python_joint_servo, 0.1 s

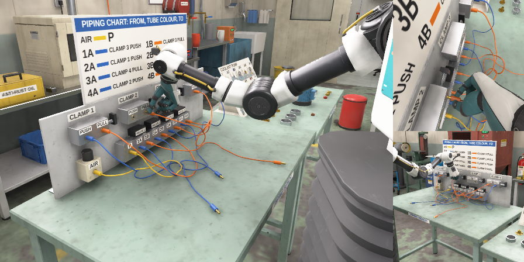R joints 48 21 63 4 -94 123, 621 -457 181, 62 23 -75, -42 -71 -57, 0, tips 14 36 124, 16 58 125, 7 45 62, -10 43 56, -22 42 51. Torso joints 389. Base. Camera 353 537 528, 10 -92 -38, -99 -11 1
arm.servo_j([0.829, 0.362, 1.101, 0.064, -1.642, 2.140])
arm.gripper.move(0.000)
arm.move_thumb(0.014, 0.036, 0.124)
arm.move_index(0.016, 0.058, 0.125)
arm.move_middle(0.007, 0.045, 0.062)
arm.move_ring(-0.010, 0.043, 0.056)
arm.move_little(-0.022, 0.042, 0.051)
torso.move(0.389)
base.move(0.000, 0.000, 0.000)

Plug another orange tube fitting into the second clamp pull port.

arm.servo_j([0.839, 0.360, 1.084, 0.061, -1.630, 2.138])
arm.move_thumb(0.017, 0.050, 0.120)
arm.move_index(0.018, 0.044, 0.120)
arm.move_ring(-0.010, 0.044, 0.056)
arm.move_little(-0.021, 0.042, 0.051)
